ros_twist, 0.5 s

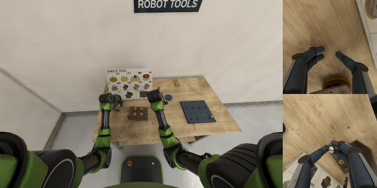R 503 -110 122, 0 0 -100, -89 46 0, 4, tips 0 -10 146, 12 11 147, -12 10 147. L 544 203 33, 0 0 -100, 84 -53 0, 28, tips 0 23 146, 12 -22 147, -12 -22 146. Base. Head 0 52. Camera 109 1 786, 62 0 -79, 0 -100 0

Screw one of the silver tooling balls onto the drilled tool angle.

right_twist: {linear: {x: -0.005, y: 0.192, z: 0.004}, angular: {x: 0.00, y: -0.01, z: 0.40}}
right_gripper: {position: 0.002}
right_thumb: {thumb_x: 0.000, thumb_y: -0.005, thumb_z: 0.001}
right_index: {index_x: 0.000, index_y: 0.003, index_z: 0.001}
right_middle: {middle_x: 0.000, middle_y: 0.003, middle_z: 0.000}
left_twist: {linear: {x: 0.000, y: 0.001, z: 0.000}, angular: {x: 0.00, y: 0.00, z: 0.00}}
left_gripper: {position: 0.028}
left_thumb: {thumb_x: 0.000, thumb_y: 0.000, thumb_z: 0.000}
left_index: {index_x: 0.000, index_y: 0.000, index_z: 0.000}
left_middle: {middle_x: 0.000, middle_y: 0.000, middle_z: 0.000}
cmd_vel: {linear: {x: 0.000, y: 0.000}, angular: {z: 0.000}}
head: {pan: 0.00, tilt: 0.00}
